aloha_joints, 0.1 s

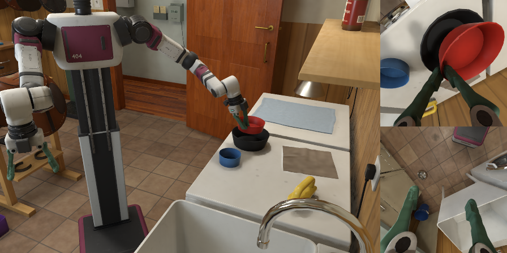R joints 53 7 63 12 -113 13, 563 -212 1090, 0 0 -100, 0 100 0, 100. L joints -15 56 84 38 -59 27, 290 632 966, 20 33 -92, -49 85 20, 3. Torso joints 945. Camera 1388 -48 1594, -84 31 -45, 35 94 1
[-0.254, 0.980, 1.474, 0.661, -1.036, 0.470, 0.03, 0.922, 0.114, 1.099, 0.201, -1.978, 0.231, 1.00, 0.945]

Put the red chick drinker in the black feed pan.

[-0.222, 0.952, 1.416, 0.664, -1.017, 0.428, 0.00, 0.924, 0.114, 1.094, 0.201, -1.975, 0.231, 1.00, 0.945]
